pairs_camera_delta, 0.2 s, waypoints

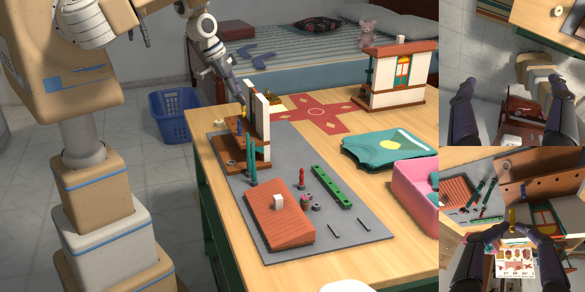R 66 -136 1194, 49 78 40, 4 -47 88, 7, tips 0 -11 145, 0 12 146. L -296 -390 1507, 7 88 47, 56 36 -75, 126, tips 0 75 146, 0 -74 147. Base. Camera 1457, -7 -88 -47

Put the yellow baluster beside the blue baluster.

R: position x=-15 y=-10 z=+36 rotation rx=+0.1 ry=+2.6 rz=+1.4 grip=-7 thumb thumb_x=+0 thumb_y=+15 thumb_z=-7 index index_x=+0 index_y=-22 index_z=-11 | L: position x=+0 y=+0 z=+0 | base forward=+0 left=+0 turn_left=+0.0
